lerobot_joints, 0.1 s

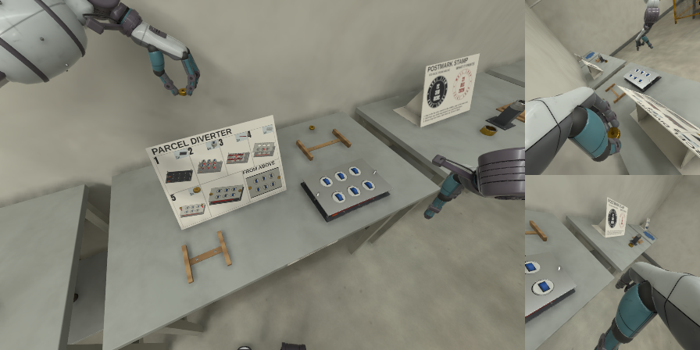R joints -10 124 -13 132 -139 52 -55, 491 -504 168, 0 -1 -100, 72 -70 0, 85, tips 21 -14 152, 22 129 153, 8 54 93. L joints 97 55 -69 87 110 -77 -43, 731 282 365, 0 -1 -100, -29 96 -1, 20, tips 22 -38 153, 34 -78 154, 9 -78 154. Torso joints 538. Base. Head 3 50. Camera 144 6 662, 64 3 -77, 4 -100 0
{"right_j1.pos": -10.1, "right_j2.pos": 124.5, "right_j3.pos": -13.4, "right_j4.pos": 131.7, "right_j5.pos": -139.2, "right_j6.pos": 52.1, "right_j7.pos": -55.0, "right_grip.pos": 72, "right_thumb_x.pos": 21.4, "right_thumb_y.pos": -13.8, "right_thumb_z.pos": 151.8, "right_index_x.pos": 21.8, "right_index_y.pos": 129.1, "right_index_z.pos": 153.0, "right_middle_x.pos": 8.2, "right_middle_y.pos": 54.4, "right_middle_z.pos": 92.7, "left_j1.pos": 96.7, "left_j2.pos": 54.9, "left_j3.pos": -69.2, "left_j4.pos": 86.5, "left_j5.pos": 110.3, "left_j6.pos": -76.8, "left_j7.pos": -42.8, "left_grip.pos": 17, "left_thumb_x.pos": 21.6, "left_thumb_y.pos": -37.7, "left_thumb_z.pos": 152.7, "left_index_x.pos": 34.0, "left_index_y.pos": -78.4, "left_index_z.pos": 154.5, "left_middle_x.pos": 9.0, "left_middle_y.pos": -78.1, "left_middle_z.pos": 153.6, "t1.pos": 538.3, "forward.pos": 0.0, "left.pos": 0.0, "turn_left.pos": 0.0, "pan.pos": 2.5, "tilt.pos": 50.0}

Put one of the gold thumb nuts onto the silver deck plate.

{"right_j1.pos": -10.1, "right_j2.pos": 124.4, "right_j3.pos": -13.5, "right_j4.pos": 131.6, "right_j5.pos": -139.2, "right_j6.pos": 52.0, "right_j7.pos": -55.1, "right_grip.pos": 72, "right_thumb_x.pos": 21.2, "right_thumb_y.pos": -13.5, "right_thumb_z.pos": 151.9, "right_index_x.pos": 21.8, "right_index_y.pos": 129.2, "right_index_z.pos": 153.0, "right_middle_x.pos": 8.2, "right_middle_y.pos": 54.4, "right_middle_z.pos": 92.6, "left_j1.pos": 96.7, "left_j2.pos": 54.9, "left_j3.pos": -69.2, "left_j4.pos": 86.5, "left_j5.pos": 110.3, "left_j6.pos": -76.8, "left_j7.pos": -42.7, "left_grip.pos": 4, "left_thumb_x.pos": 22.6, "left_thumb_y.pos": -51.8, "left_thumb_z.pos": 148.7, "left_index_x.pos": 32.6, "left_index_y.pos": -70.2, "left_index_z.pos": 152.2, "left_middle_x.pos": 8.7, "left_middle_y.pos": -70.8, "left_middle_z.pos": 150.9, "t1.pos": 538.3, "forward.pos": 1.2, "left.pos": -12.2, "turn_left.pos": 0.7, "pan.pos": 2.5, "tilt.pos": 50.0}
